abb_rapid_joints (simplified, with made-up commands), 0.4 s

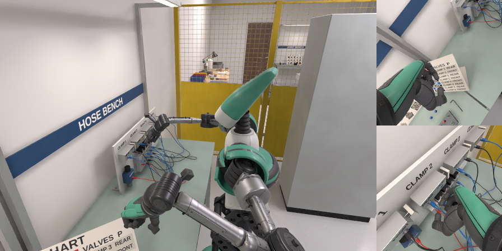R joints 69 51 -60 106 44 -88 132, 584 -221 246, 47 42 -77, 34 -90 -28, 10, tips 17 29 106, 18 65 108, 6 44 74, -10 41 65, -22 39 59. L joints 113 114 -75 111 -69 90 158, 290 480 381, 0 0 -100, -90 43 0, 10, tips 18 -29 106, 18 -65 107, 6 -43 74, -10 -40 65, -21 -39 59. Torso joints 339. Base. Camera 85 887 886, 18 -90 -40, -98 -19 -1
T_ROB_R: MoveAbsJ [68.6,51.4,-60.3,105.6,43.6,-88.4,131.5], v10, fine, tool0;
T_ROB_R: g_MoveTo 10.0;
T_ROB_R: Set_thumb [17.2,29.1,106.3];
T_ROB_R: Set_index [17.7,64.7,107.6];
T_ROB_R: Set_middle [6.4,43.5,73.7];
T_ROB_R: Set_ring [-9.8,41.1,65.1];
T_ROB_R: Set_little [-21.6,39.2,59.3];
T_ROB_L: MoveAbsJ [113.0,113.7,-75.0,111.3,-69.0,90.5,157.9], v10, fine, tool0;
T_ROB_L: g_MoveTo 10.3;
T_ROB_L: Set_thumb [17.6,-28.9,106.0];
T_ROB_L: Set_index [17.6,-65.5,107.5];
T_ROB_L: Set_middle [6.0,-43.1,74.2];
T_ROB_L: Set_ring [-9.6,-40.4,65.5];
T_ROB_L: Set_little [-21.1,-38.9,59.3];
Set_torso [339.1];
Set_base [0.0,0.0,0.0];

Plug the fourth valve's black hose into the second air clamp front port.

T_ROB_R: MoveAbsJ [57.8,72.8,-54.3,121.5,48.8,-56.6,119.0], v300, fine, tool0;
T_ROB_R: g_MoveTo 12.9;
T_ROB_R: Set_thumb [17.2,26.1,106.3];
T_ROB_R: Set_index [17.7,67.7,107.6];
T_ROB_R: Set_middle [6.4,44.4,73.1];
T_ROB_R: Set_ring [-9.8,40.1,66.1];
T_ROB_R: Set_little [-21.2,39.4,58.5];
T_ROB_L: Set_thumb [17.2,-28.3,106.3];
T_ROB_L: Set_index [17.2,-65.8,107.3];
T_ROB_L: Set_middle [6.0,-43.2,74.4];
T_ROB_L: Set_ring [-9.6,-40.5,65.0];
T_ROB_L: Set_little [-20.9,-38.9,59.3];
Set_base [0.1,0.0,0.0];
